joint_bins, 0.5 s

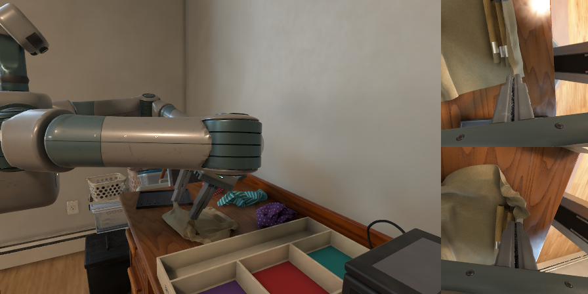R joints 93 45 -101 104 -61 85 -32, 485 -198 67, -45 20 -87, -89 0 46, 2. L joints 99 12 -109 92 128 -71 -20, 484 -51 68, -45 -17 -87, -89 0 46, 2. Torso joints 584. Base. Camera 158 -876 423, 52 84 -18, 85 -52 2

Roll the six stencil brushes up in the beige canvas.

110 107 124 74 151 156 103 0 103 115 128 73 153 92 97 0 128 128 128 128
